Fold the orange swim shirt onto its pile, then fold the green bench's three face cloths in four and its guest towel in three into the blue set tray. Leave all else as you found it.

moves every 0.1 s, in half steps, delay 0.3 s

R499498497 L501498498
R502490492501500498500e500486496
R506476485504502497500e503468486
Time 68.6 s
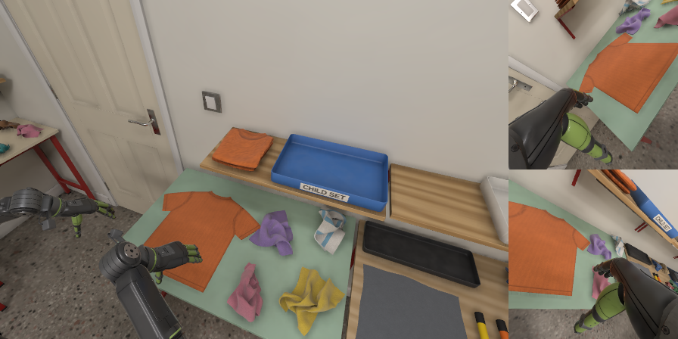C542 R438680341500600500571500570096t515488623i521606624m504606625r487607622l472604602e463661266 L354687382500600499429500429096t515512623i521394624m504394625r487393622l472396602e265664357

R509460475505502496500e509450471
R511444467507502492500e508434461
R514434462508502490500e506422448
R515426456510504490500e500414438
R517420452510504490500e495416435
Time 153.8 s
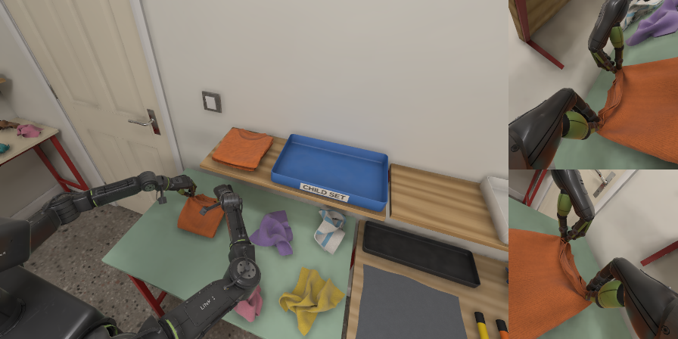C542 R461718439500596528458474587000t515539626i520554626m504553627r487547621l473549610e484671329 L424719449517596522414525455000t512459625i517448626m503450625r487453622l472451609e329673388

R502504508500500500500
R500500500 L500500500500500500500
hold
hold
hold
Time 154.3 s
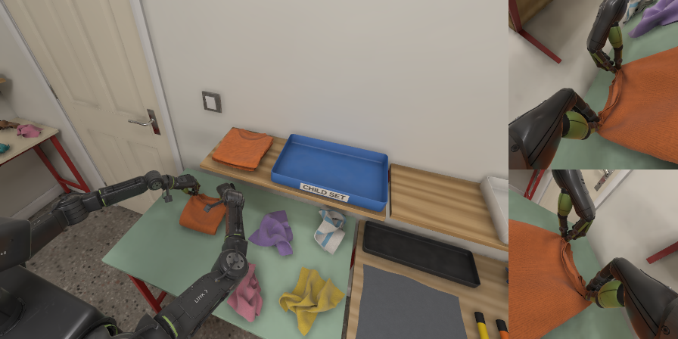C542 R462721442500596528458475587000t515539626i520554626m504553627r487547621l473549610e478672334 L425721452516596522414525455000t512459625i517448626m503450625r487453622l472451609e334674388

hold
hold
R500496496
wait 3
R497502498 L503500499
R495504502498502499500 L507504499
R494506503 L511508501
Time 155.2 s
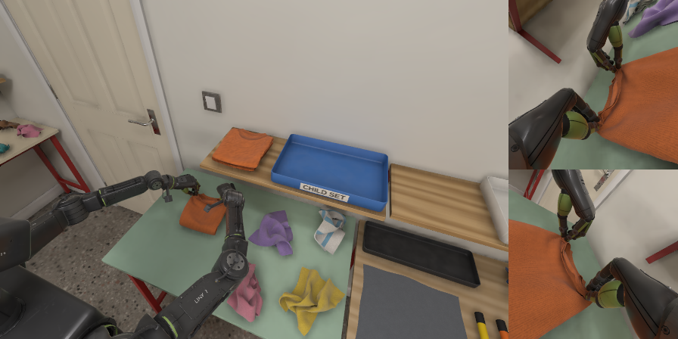C542 R462721442501596528458475587000t515539626i520554626m504553627r487547621l473549610e478672334 L425721452516596522414525455000t512459625i517448626m503450625r487453622l472451609e334674388

R495506504 L508508502
hold
L502498497
hold
hold
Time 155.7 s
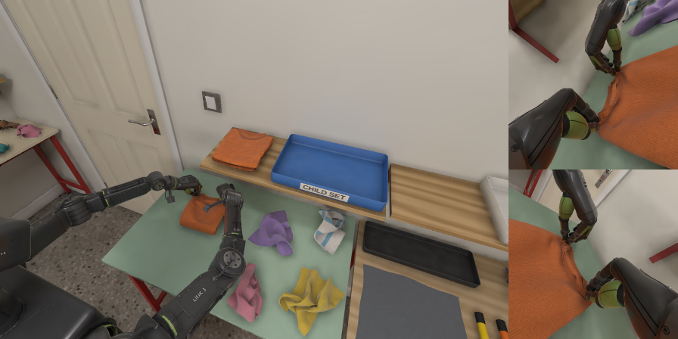C542 R461723444501596527459476588000t515539626i520554626m504553627r487547621l473549610e475672336 L427723453516596522414524455000t511459625i517448626m503450625r487453622l472451609e337674388

R499498502500502500500t502525490 L502498501502498501500t506475489r500499500
R498498508502504501500t502517493i500491496m500496496r500505501l499504500 L506500506503498499500t505483493i503510496m501500499r500495500l499495500
R495498513505506503500t501501497i501506500m500505498r500513501l498515501 L510500510502498497500t504499498i503496500m501492500r500490500l499486501
R494500515505506503500t500491499i501508499m500509499r500514501l499516501 L514500512502496497500t503511500i502488500m501489500r499480502l500486500
R497500517506506501500t500488499i501512499m500511499r501509500l500514500 L513500514505496496500t502514500i501486500m500487500r500485501l501486500
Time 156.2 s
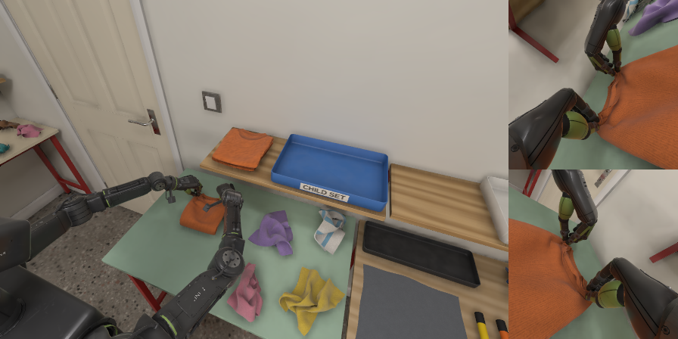C542 R461723445501596527460476588000t515539626i520554626m504554627r487548621l473550610e474672336 L428724454516596523414525455000t512460625i518448626m503449625r487452622l472450609e338674388

R499498518509506500500t500488500r501508500l501507499 L512498516506498494500i501489500m500491501r501492499l501493499
R499498518512508500500t500495500i500504500m500504500l501503499 L513500514506498494500t500505500i501496500m500496501l501496500
R497498517512508500500 L513498514506498494500r500500499
R499498513509506500500 L510498510505498496500l500499500
R500498509506504501500t500501500 L505498507504498497500t500499500
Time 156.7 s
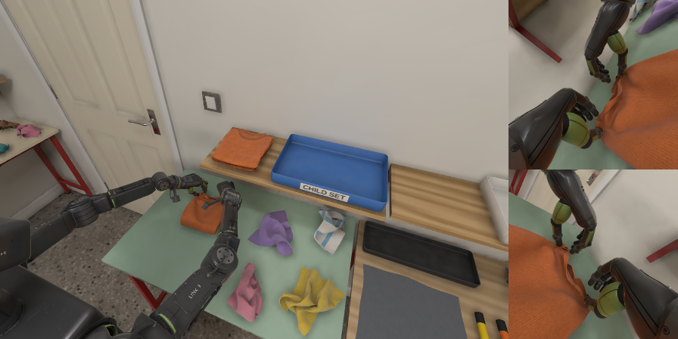C542 R460724451502594535466468589023t515527624i521566625m504566625r488565622l472568609e469673339 L432724459520594527417531453024t515472624i521434626m504434625r488435621l472433609e344675387

hold
hold
L499496497
hold
hold
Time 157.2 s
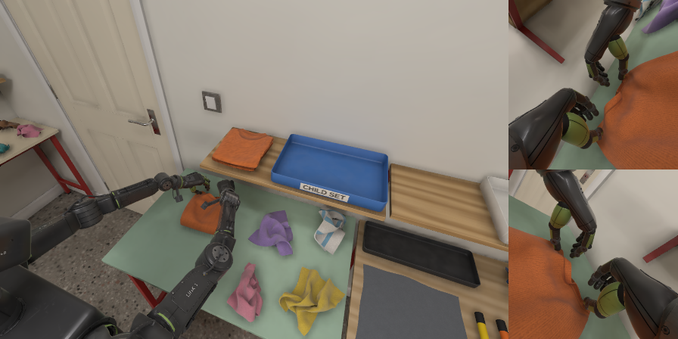C542 R461724453502592538469465588022t515528624i521566625m504566625r488566622l472568609e466673340 L433724461522593529418533453023t515472624i521434626m504435626r487435621l472432609e347675386

hold
hold
L498496495
R498494495
hold
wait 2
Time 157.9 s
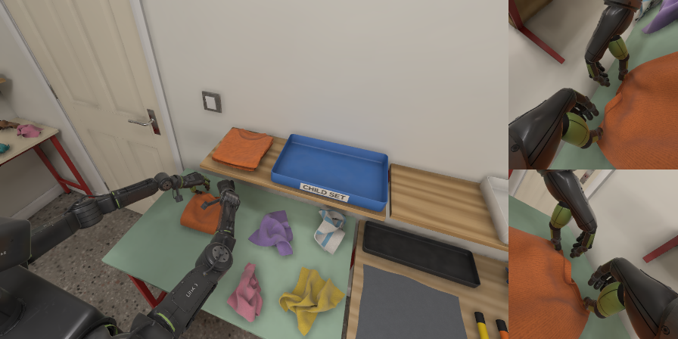C542 R461724453502592538469464588022t515528624i521566625m504566625r488566622l472568609e466673340 L433724461522593529418533453023t515472624i521434626m504435626r487435621l472432609e347675386

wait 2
R495486493501500498500t500489500i500511500m500511500r500509499l500512500 L492484493t500507500i500494500m500493500r500493500l500493500
R492476489499496497500t500477500i500523500m500522500r500524499l499522500 L484472491e475486511
R490468481499494497500t500469500i500529500m500528500r500526501l500525497e532486492 L474460490498500503500r500494500
R482468474497490498500i500522500m500521500r500518501l501516496 L465456485495502504500
R476476466493484496500m500512500r500512499l501509496 L450464474493504505500
R465484460490478492500 L437476465493508505500
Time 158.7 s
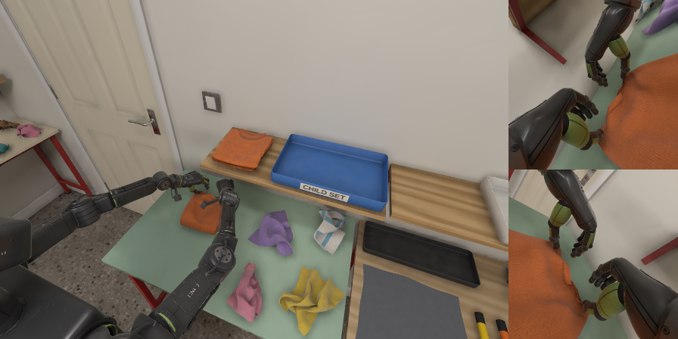C542 R460721452503592538467465588054t515513625i521582626m504582626r488582622l471586610e471672338 L431721460521593529418533453034t515477624i522429626m504429626r487428622l472426609e342673388

R462490458489476491500 L431482464492510507500
R462492458490476492500 L432484462490510506500
R465492460490476494500 L432482462490510506500
R469496462488476493500 L432484462490510506500
R471498470485476494500 L436484459490510506500
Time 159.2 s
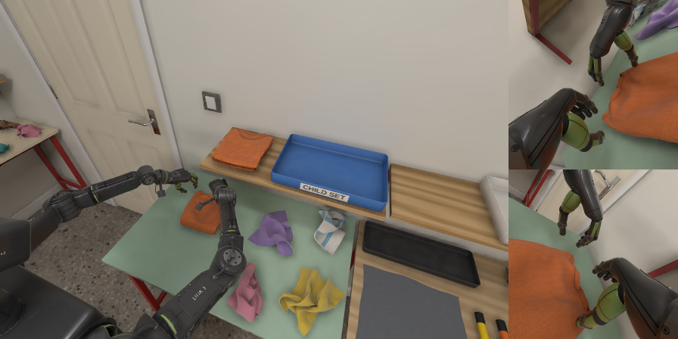C542 R450716442502595531448475582088t515495624i521599626m504598626r488598621l473596607e478670335 L414713452517596521413525457036t515478624i522428626m504428626r487427622l472425609e322670389

R477502476484476496500 L438488456492512507500
R480502478483478497500 L440492451492514507500
R480504478484480496500 L446496445491514504500e446488481
R480506478484478496500 L451498440491514504500
R480508478484478496500 L451498440493514505500
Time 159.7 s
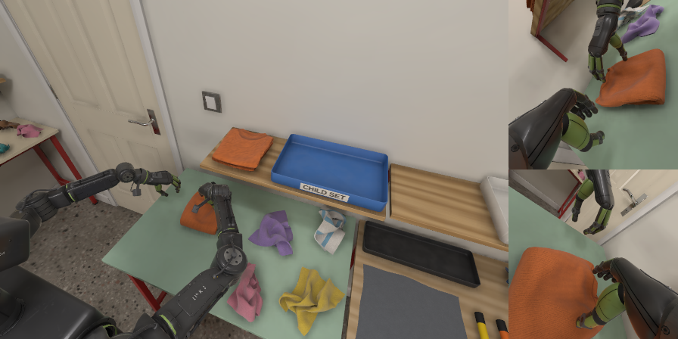C542 R444717435501598520432487572088t515495624i521599626m504598626r488599621l473596607e476668337 L398710442513598513409517463036t515478624i522428626m504428626r487427622l472425609e305667385

R484510480484482496500 L453498444493514505500
R488514484487486499500 L459498450493512505500
R496518491489492503500 L470498460494510503500
R499520493491496504500 L479498472496508503500
R500512496 L490498485
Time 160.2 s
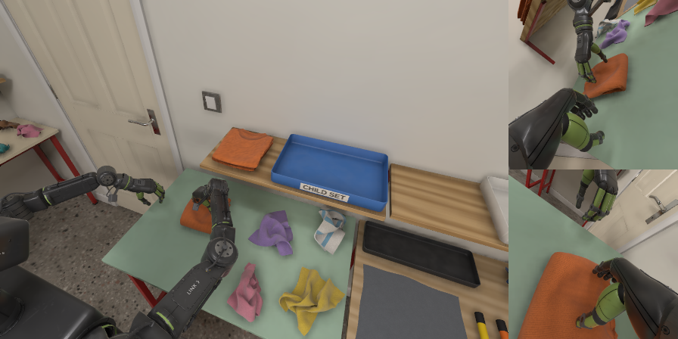C542 R438720429502600504419499558088t515495624i521599626m504598626r488599621l473596607e468666342 L383710426510599504404511475036t515478624i522428626m504428626r487427622l472425609e291665378

hold
hold
R502496497 L501498498
hold
hold
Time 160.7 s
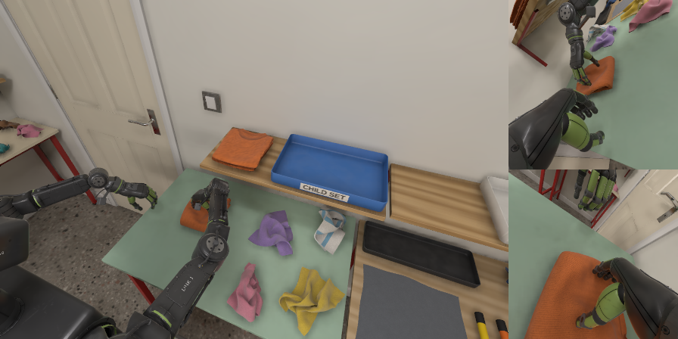C542 R438723429500600500417500556088t515495624i521599626m504598626r488599621l473596607e464667344 L380710423509600502403509478036t515478624i522428626m504428626r487427622l472425609e289664377

R502498497
R504498497 L503498499
hold
L502498497
R499498497
hold
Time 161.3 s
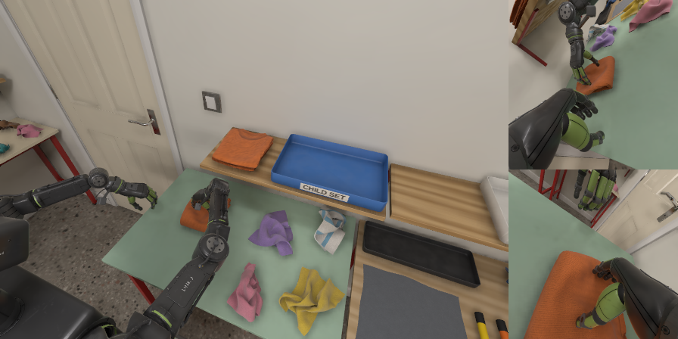C542 R439723429500600500418500557088t515495624i521599626m504598626r488599621l473596607e464666344 L380710423509600502403509478036t515478624i522428626m504428626r487427622l472425609e289664377

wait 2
R500500496
R500502496
R502502497
R502502497
hold
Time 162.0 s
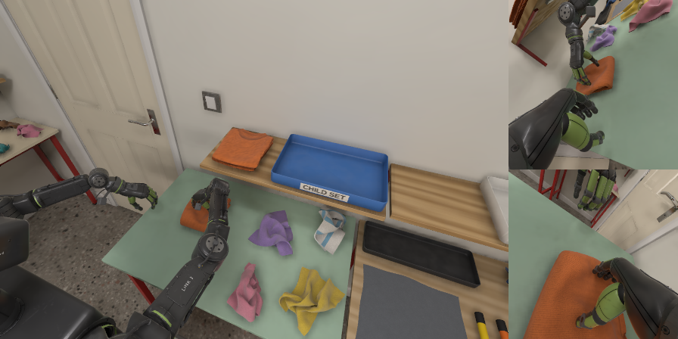C542 R438724429501600500418500557088t515495624i521599626m504598626r488599621l473596607e464667344 L380710423509600502403509478036t515478624i522428626m504428626r487427622l472425609e289664377

R500500496
R502500497
R502502497
R499502497 L501498498
hold
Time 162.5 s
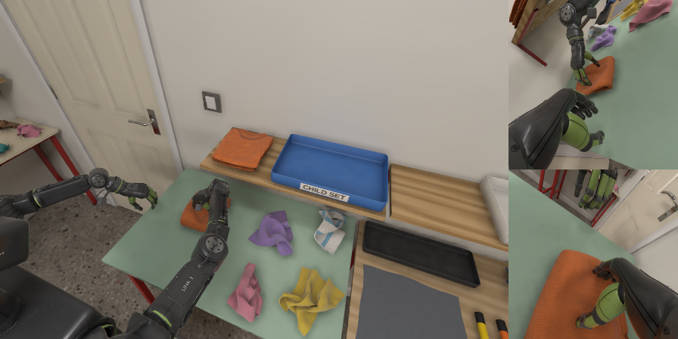C542 R439725429501600500418500557088t515495624i521599626m504598626r488599621l473596607e463667344 L380710423509600502403509478036t515478624i522428626m504428626r487427622l472425609e289664377

R502500497
R502500497
hold
hold
hold
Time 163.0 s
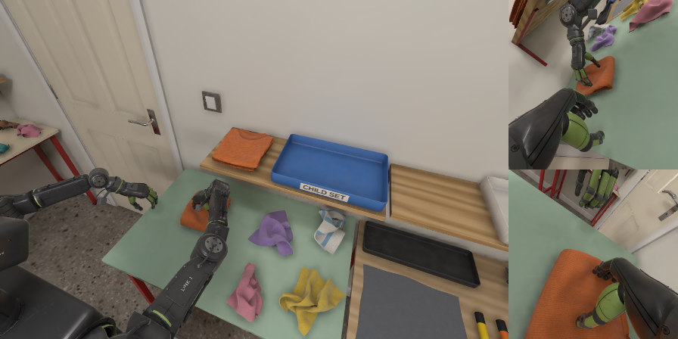C542 R439726429501600500418500557088t515495624i521599626m504598626r488599621l473596607e463667344 L380711423509600502403509478036t515478624i522428626m504428626r487427622l472425609e289664377

R500498496
R500500496
R502502497
hold
R500500496
R500500496
hold
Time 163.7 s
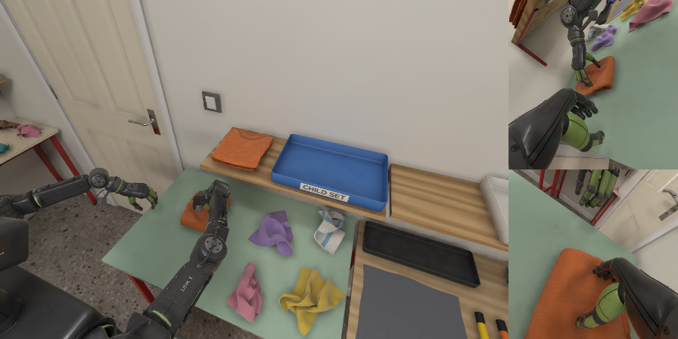C542 R439726429501600500418500557088t515495624i521599626m504598626r488599621l473596607e462667344 L380711423509600502403509478036t515478624i522428626m504428626r487427622l472425609e289664377

hold
R499500497
hold
hold
hold
R503498495500502500500
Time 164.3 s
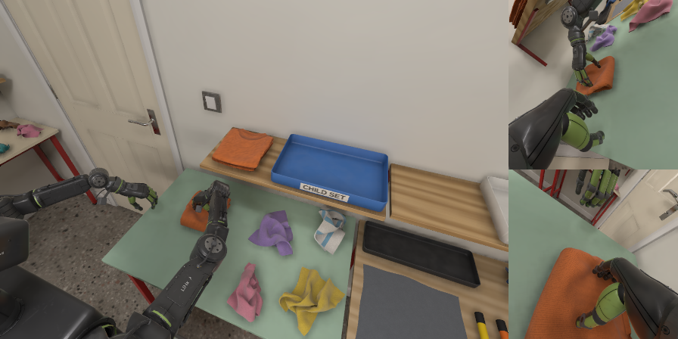C542 R438727429501600500417500556088t515495624i521599626m504598626r488599621l473596607e462668344 L380711423509600502403509478036t515478624i522428626m504428626r487427622l472425609e289664377

R504498493500508500500
R505500491500514500500
R506500490499520502500t500501501
R506500485501526503500
R503500479502532501500
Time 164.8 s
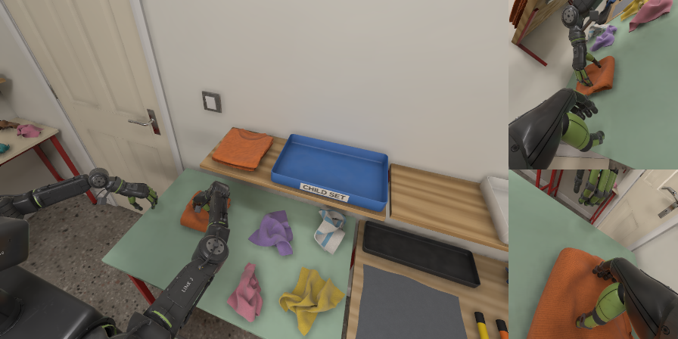C542 R439727428501600500422501563088t515495624i521599626m504599626r488599621l473596607e465669342 L380711423509600502403509478036t515478624i522428626m504428626r487427622l472425609e289664377

R502500471500534500500t500502500r500496500l499499500
R500498468500534500500t501506501i500497501m500499500
R497500464500534500500t501512501i500494501m500497500
R495502460499534502500t501512501i500494501
R495502456499534502500t501508501
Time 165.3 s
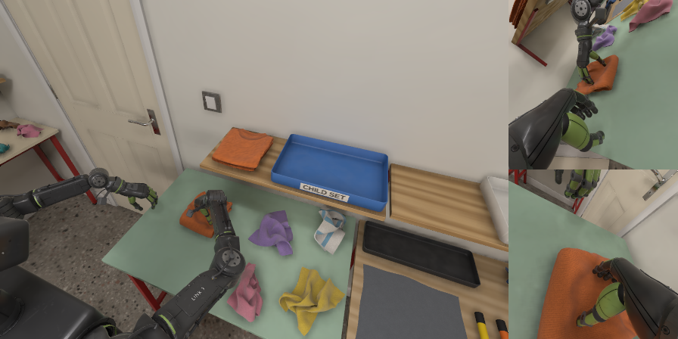C542 R439727422501600500444500583083t514500625i521597626m504598626r488595621l473592608e479672334 L380711423509600502403509478036t515478624i522428626m504428626r487427622l472425609e289664377

R494500453499534502500t501501500i500499500m500498500r500498500l500502499
R492502452499534502500t501496499i500500499
R492502452500534500500t501493499i500502499m500499500
R493502450500534500500i500501499r500498500l499502499
R493502448497536501500m500499500r500497500
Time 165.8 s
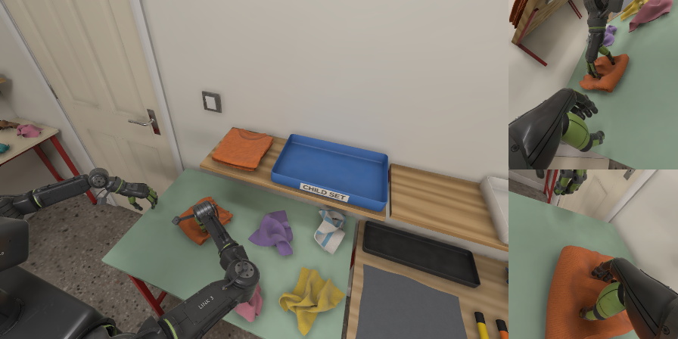C542 R437727411500600500472500596072t514507626i521593626m504596626r488593621l473590609e487673325 L380711423509600502403509478036t515478624i522428626m504428626r487427622l472425609e289664377

R493502450497536501500t501497499
R492502452500534500500t501497499i500501500l499503499
R496502459500528500500l499503499
R499502477498516499500i500499500m500499500r500498500l499502500
R500502491498506499500i500499500
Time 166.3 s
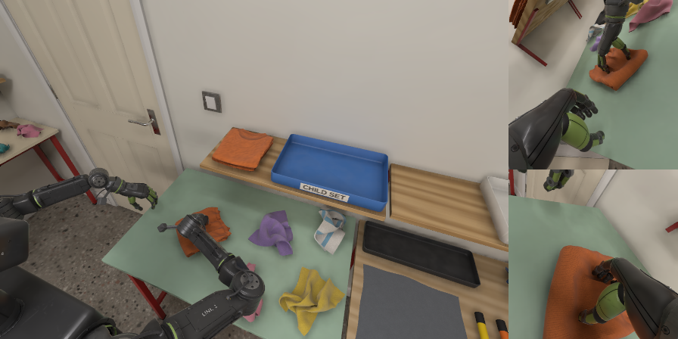C542 R435727399500600501500499600076t514503625i521594625m504595626r488591621l473589609e490678320 L380711423509600502403509478036t515478624i522428626m504428626r487427622l472425609e289664377

hold
Rm500499500
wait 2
R502500497500502500500
R503502495500508500500
R502502492497516501500
R503502490497522501500l500499500
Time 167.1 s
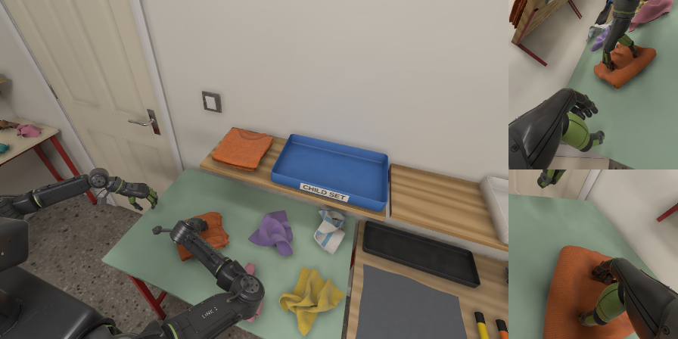C542 R434728397500600500508500600077t514502625i521594626m504594625r488589621l472591609e490679319 L380711423509600502403509478036t515478624i522428626m504428626r487427622l472425609e289664377

R504502489500528500500
R503502486500532500500
R502502485498534499500
R503502486498534499500
R504502484500534500500
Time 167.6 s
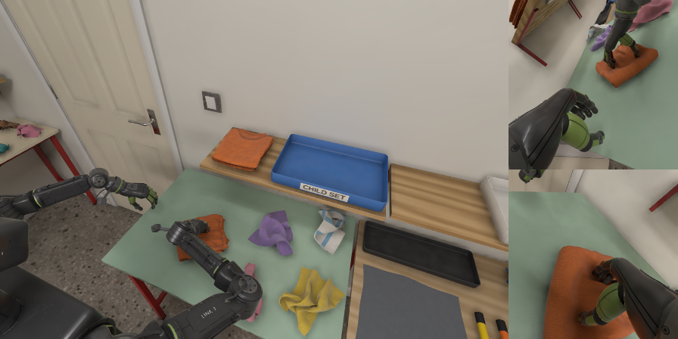C542 R435728395500600500526500597077t514502624i521594626m504594625r488589621l472590609e487682320 L380711423509600502403509478036t515478624i522428626m504428626r487427622l472425609e289664377

R504502484500536500500
R503502483498536499500
R502502485498534499500
R503502486498534499500
R504502484498536499500
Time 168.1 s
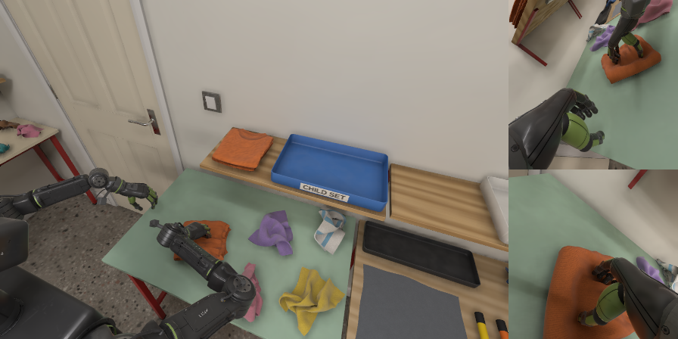C542 R436728391500600500558500582077t514502624i521594626m504594625r488589621l472590609e482686323 L380711423509600502403509478036t515478624i522428626m504428626r487427622l472425609e289664377

R503502483500536500500
R504502484500534500500
R505502487498534499500
R505502491498536499500
R504502493498536499500
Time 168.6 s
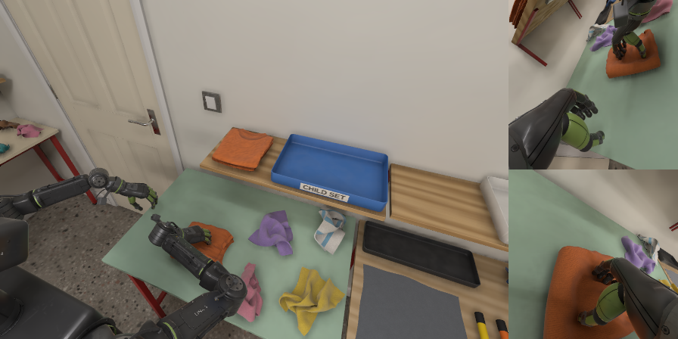C542 R436728388500600500580500560077t514502624i521594626m504594625r488589621l472590609e475690324 L380711423509600502403509478036t515478624i522428626m504428626r487427622l472425609e289664377

R506502494497534501500
R509500496498534499500
R509500496500536500500
R509500496500536500500
R507500495497534501500
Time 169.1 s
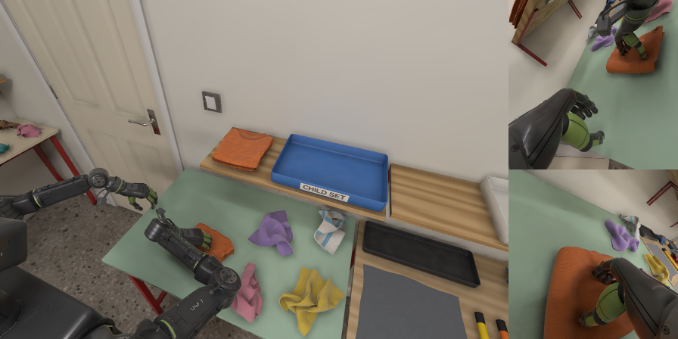C542 R437728386500600500594500535077t514501624i521594626m504594625r488589621l472590609e473682332 L380711423509600502403509478036t515478624i522428626m504428626r487427622l472425609e289664377

R507500495498534499500
R507500495500536500500
R507500495500536500500
R507500495497534501500
R509500496497532501500
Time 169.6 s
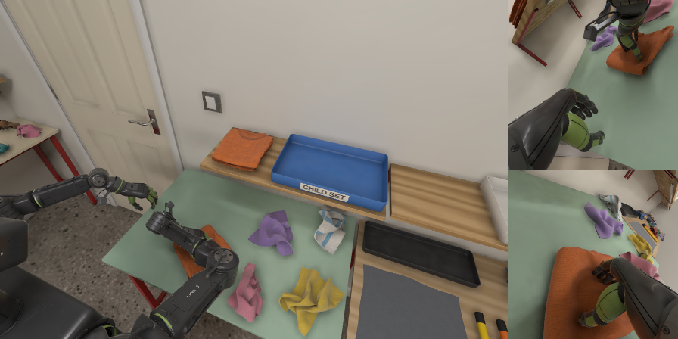C542 R439728386500600500600500499078t514500624i521594626m504593625r488589621l472590609e472672338 L380711423509600502403509478036t515478624i522428626m504428626r487427622l472425609e289664377

R506500497500530500500
R505500496500526500500
R505500496500520500500
R504500497500514500500
hold
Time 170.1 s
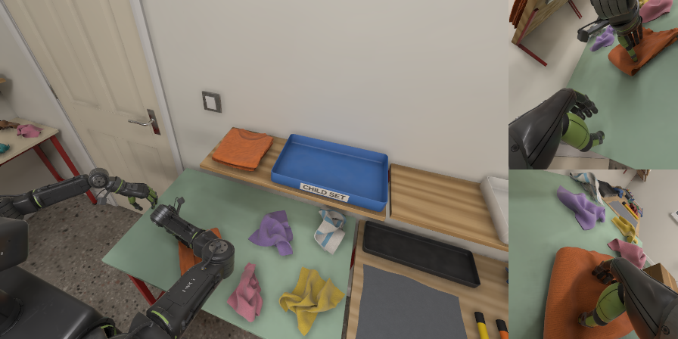C542 R441728385500600500596500473078t514500624i521593626m504593625r488589621l472590609e470667341 L380711423509600502403509478036t515478624i522428626m504428626r487427622l472425609e289664377

hold
Re498490503
hold
hold
hold
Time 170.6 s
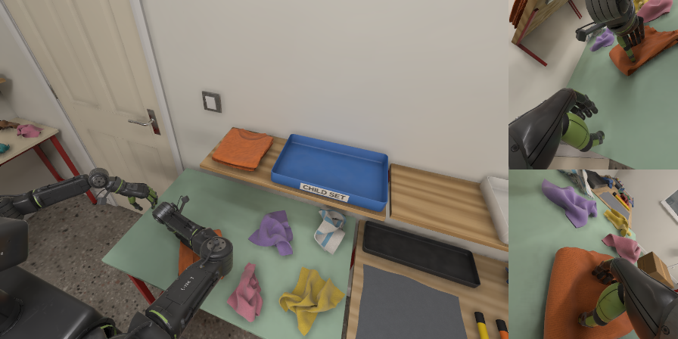C542 R441728385500600500594500465078t514500624i521593626m504593625r488589621l472590609e469666341 L380711423509600502403509478036t515478624i522428626m504428626r487427622l472425609e289664377

R502486497497494501500l501499501 Lt500503500i499496500m500497500r500497500l500497500
R502470497497486501500t501500500r500502501l501500500e510468503
R504458497500478500500t501498500i500502500m500502500r500505501l500504499e516446504 Lt500503500
R508454498500472500500t500497500i500503500m500503500r500507500l500508497e520436502
R514464496500466500500r500506500e523440497
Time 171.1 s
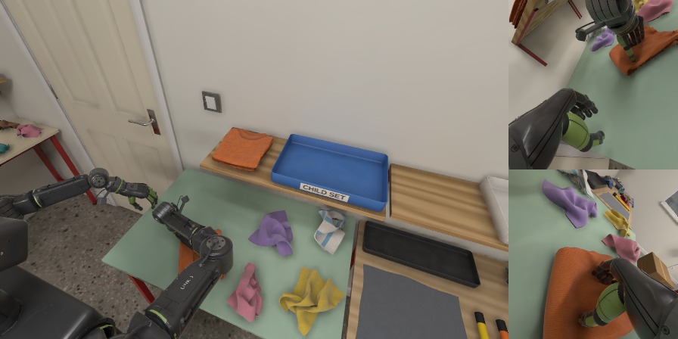C542 R442725385500600499595500470078t515500624i521594626m504594625r488589621l473589609e470662342 L380711423509600502403509478040t515480624i521425626m504425626r487425622l472423609e289664377

R518480496500462500500e530464487
R520488497499462502500e533488482
R522490498499462502500
R520488497500462500500
R520488497500462500500
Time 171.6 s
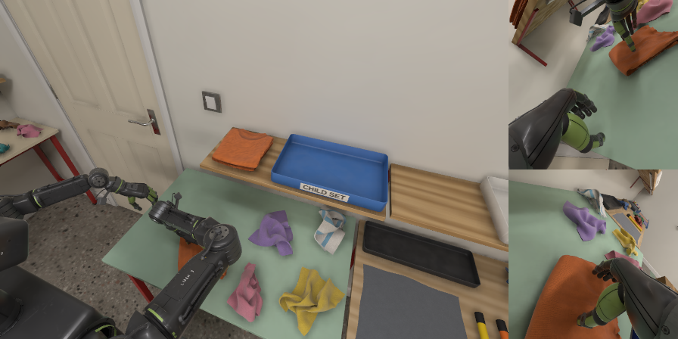C542 R445718384500600499600500501084t514497624i521597626m504596625r488597622l473597606e478651340 L380711423509600502403509478042t515482624i521424626m504425626r487424622l472422609e289664377

R519488499502462501500
R520488497502462501500
R520488497500462500500
R520490497500464500500e532482472
R519490499500464500500e530482471
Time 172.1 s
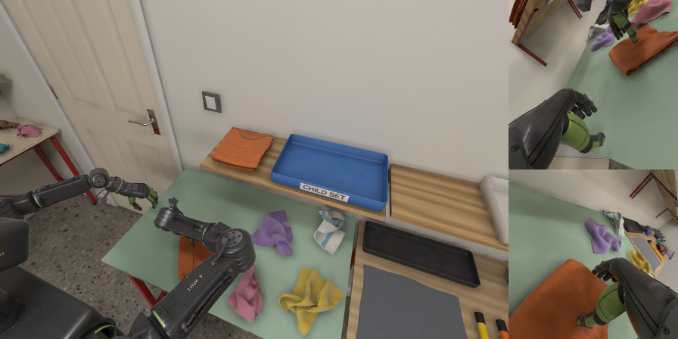C542 R450715384500600499594501533084t514497624i521597626m504596625r488597622l473597606e487646333 L380711423509600502403509478042t515482624i521424626m504425626r487424622l472422609e289664377

R519490499500462500500e532484467
R515494502500462500500e529490468
R512494507502462501500e526488471
R511500509502462501500 L507498492497496501500
R510498510502462501500 L515498490497490501500
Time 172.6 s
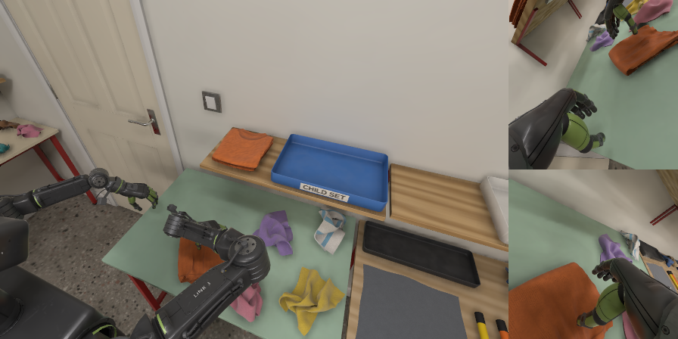C542 R455713385500600499575501567084t514497624i521597626m504596625r488597622l473597606e495642324 L380711423509600502403509478042t515482624i521424626m504425626r487424622l472422609e289664377

R511500509500462500500 L525498484496484503500
R511498509500462500500 L530498480496478503500
R511496509502464501500 L535500474495476504500
R511496509502464501500 L536500472494474503500
R511498509499462502500e512492479 L539498471494472503500
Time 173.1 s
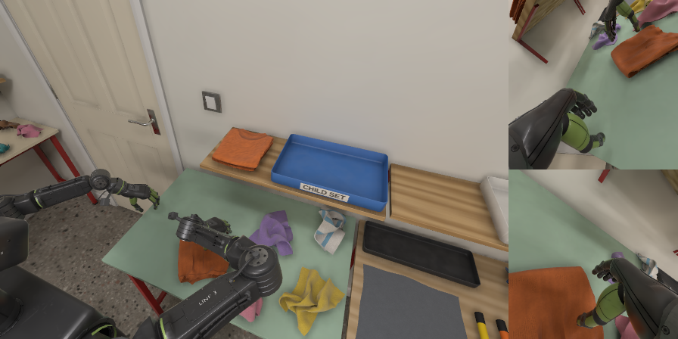C542 R457713387500600499549501587084t514497624i521597626m504596625r488597622l473597606e501641317 L383710420508600500405507469042t515482624i521424626m504425626r487424622l472422609e291664378

R509498509499462502500e511490481 L540500474494470503500e531506518
R510498510502462501500e510494483 L541500472494470503500e535504519
R509498509502462501500 L541500472494472503500
R507502508499462502500 L545504472494472503500
R500500512496462503500 L549504474495470502500
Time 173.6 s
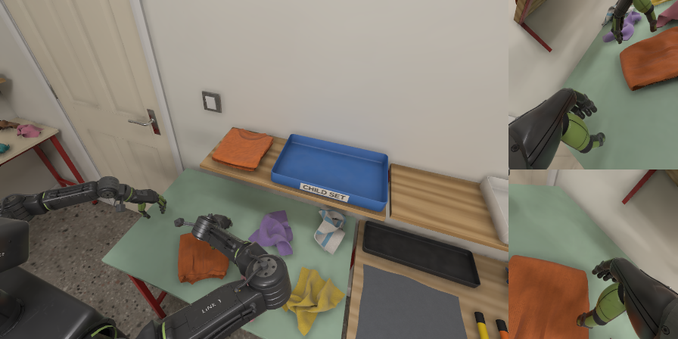C542 R460713390500600499516501599084t514497624i521597626m504596625r488597622l473597606e504639311 L393711413505600496416502446042t515482624i521424626m504425626r487424622l472422609e298666382

R496502516494464503500 L549506474496470500500
R490504517494464503500 L549506474496472500500
R490506517494462503500 L550506473496472500500
R489506516493462505500 L550508473493472501500
R489504516493462505500 L550508473493472501500
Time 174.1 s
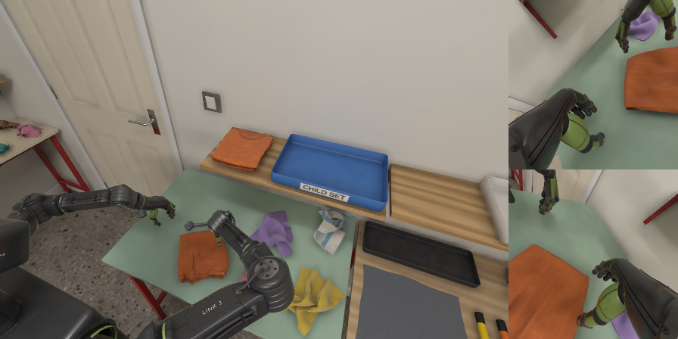C542 R461714394498600495481504598084t514497624i521597626m504596625r488597622l473597606e504638312 L406713406505600492434497425042t515482624i521424626m504425626r487424622l472422609e312671386

R488504518493462505500 L549506474495472502500
R489504516494466503500 L544506474496474503500e567508503
R490504513494470503500 L539506479497476501500e557506500
R491502511496476503500 L530502483498482499500
R492502507496482503500 L519502486497488501500
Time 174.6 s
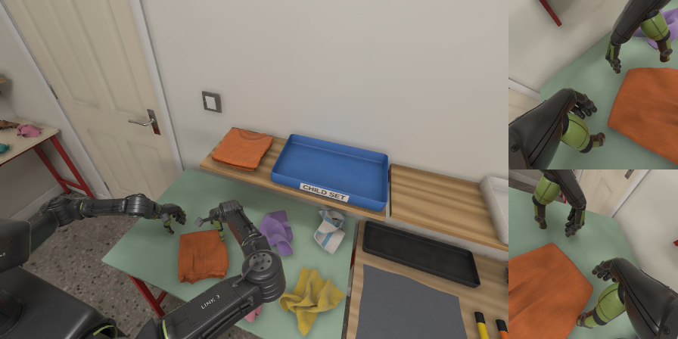C542 R458716399497599487448509585084t514497624i521597626m504596625r488597622l473597606e499645319 L419715399507599487456491411042t515482624i521424626m504425626r487424622l472422609e330675387

R495500502 L509500491497494501500
hold
hold
hold
hold
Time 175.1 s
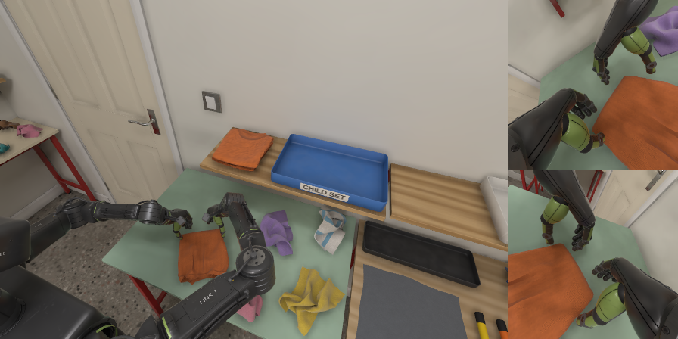C542 R457717401497599483435511575084t514497624i521597626m504596625r488597622l473597606e496649323 L426716395508599486467489406042t515482624i521424626m504425626r487424622l472422609e337676387

hold
R497498501 L497498501
hold
L497498501
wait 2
R497502501t501506500i500495500m500494500r500495500l500495502 L499502502
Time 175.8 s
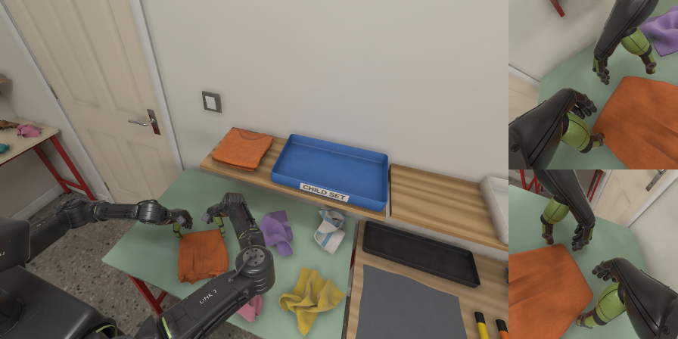C542 R456717402497599483435511575084t514497624i521597626m504596625r488597622l473597606e496649323 L425716396508599486467489406042t515482624i521424626m504425626r487424622l472422609e337676387

R495508504501500498500t501512500i500489500m500488500r500489500l500490503 L498508503501500498500
R496514507t500512500i500489500m500488500r500489500l500490503 L496516507
R498516508t500512500i500489500m500488500r500489500l500487501 L496520507
R497518505t500511500i500489500m500489500r500489500l500494500 L497522505
R497520501t500502500i500499500m500499500r500494500l500496500 L497522501
R498522499t500509499i500496499m500498499r500494500l500496500 L498522499
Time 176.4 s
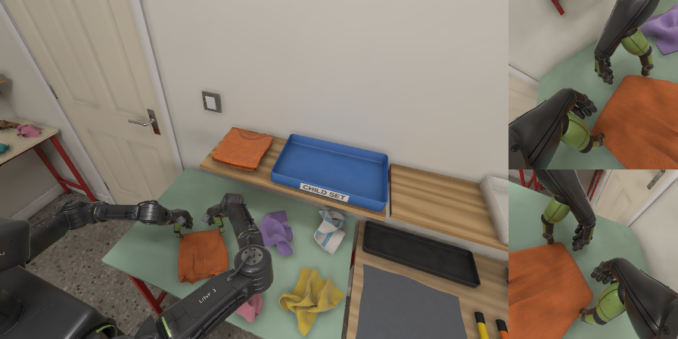C542 R456721404498599484435511575054t515512624i521582626m504581626r488583622l473582609e495651325 L425720398508599486467489406042t515482624i521424626m504425626r487424622l472422609e336678386

R498522499t500499500i500498500m500499500r500495500l500494500 L499520497
R498518499t500507499i500493499m500495499r500494500l500494500e494508506 L499518497
R498510499t500499500i500498500m500498500r500500499l500501500e495502504 L498514499e503502499
R499504497t500507500i500497500m500499500r500498500l500498500 L498506499
Rt500508499i500497500m500499500 L500498500503498499500
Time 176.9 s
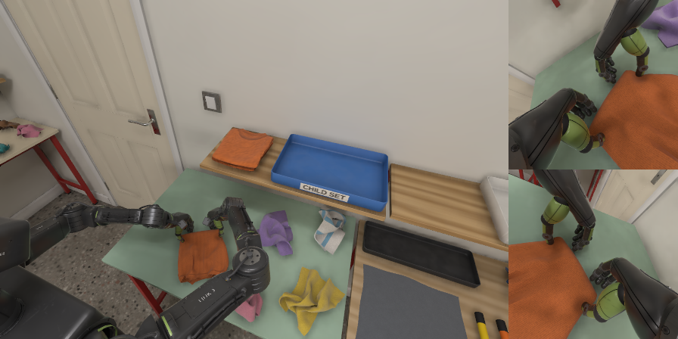C542 R456726404498599484435511575043t515518624i521576625m504576625r488574622l473575609e493654326 L425726398508599486467489406042t515482624i521424626m504425626r487424622l472422609e335681385

Rm500498500r500497500l500497500
Rt500504500m500497500r500496500l500497500 L499498497500500500500
Rt500500501l500497500
Rr500497500l500497500
Rt500499500m500499500r500498500l500497500
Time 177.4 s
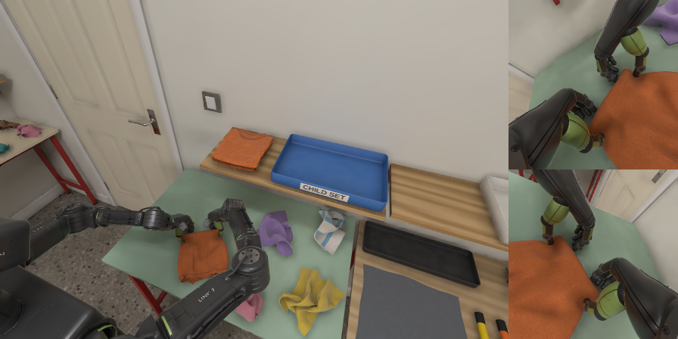C542 R456727404498599484435511576031t515527623i521572625m504574625r488571622l472573609e493654326 L425727398508599487468490406043t515482624i521424626m504425626r487424622l472422609e335680385

R498500499i500499500r499498500 L498500499
R498502499t500499500 L498502499
R497504496r500499500 L499504497
R497504496 L499504497
L499504497
R499502497t500499500 L499504497
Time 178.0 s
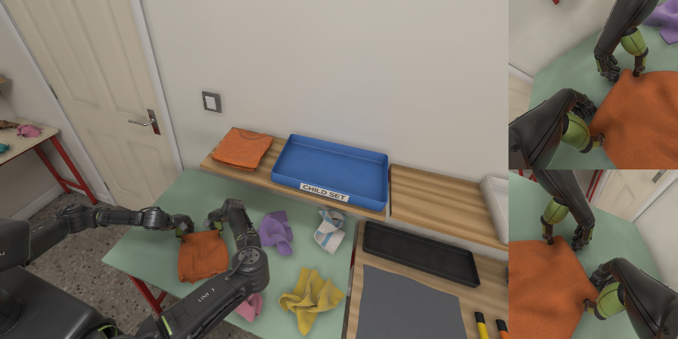C542 R456728404498599484435511575031t515525624i521571625m504572625r487567622l472569609e493654326 L425728398508599486467490406043t515482624i521424626m504425626r487424622l472422609e335681385

hold
R498502499
L498502499
hold
R499500497 L499502497
